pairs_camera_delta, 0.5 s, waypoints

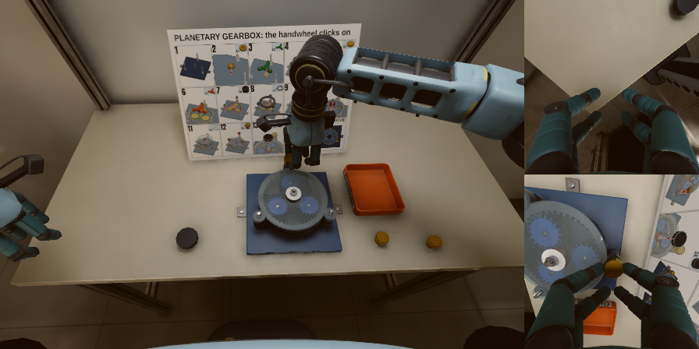R 81 -37 562, 0 56 83, -14 -82 56, 21, tips 18 -16 131, 19 21 131, -19 11 129, -19 -9 129. L -375 99 423, 0 56 83, 77 52 -36, 28, tips 19 22 131, 19 -23 131, -19 -22 131, -19 21 131. Base. Head -1 56. Camera 539, 0 -56 -83

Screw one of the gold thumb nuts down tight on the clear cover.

R: position x=-14 y=+15 z=-10 rotation rx=-0.2 ry=+42.2 rz=+62.2 grip=-16 thumb thumb_x=+0 thumb_y=+24 thumb_z=-12 index index_x=+0 index_y=-36 index_z=-19 middle middle_x=+0 middle_y=-27 middle_z=-17 ring ring_x=+0 ring_y=+27 ring_z=-16 | L: position x=+0 y=+0 z=+0 grip=+1 thumb thumb_x=+0 thumb_y=+1 thumb_z=+0 index index_x=+0 index_y=+0 index_z=+0 middle middle_x=+0 middle_y=+0 middle_z=+0 ring ring_x=+0 ring_y=+0 ring_z=+0 | base forward=+0 left=+0 turn_left=+0.0
